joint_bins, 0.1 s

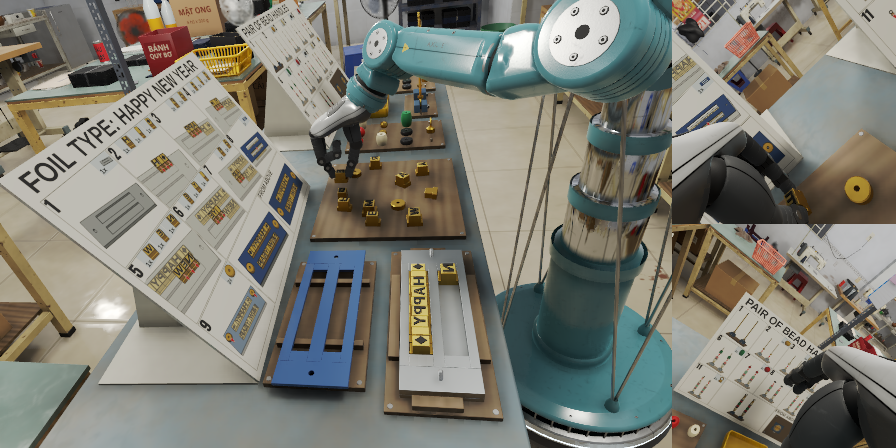R joints 41 8 -35 118 8 -114 38, 464 -89 320, 0 0 -100, 100 0 0, 96, tips 15 -12 123, 21 106 124, 4 106 125. L joints 13 25 -34 94 -3 -65 54, 459 224 40, 0 0 -100, -97 -25 0, 6, tips 15 -31 125, 16 -60 126, 7 -45 65. Torso joints 426. Base. Camera 170 822 379, 38 -73 -56, -92 -38 -13

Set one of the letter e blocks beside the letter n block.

128 128 128 128 128 128 128 255 128 128 128 128 128 128 128 128 128 127 129 128 131 128 126 128 0 128 128 128 128 128 128 128 128 128 128 128 128 128
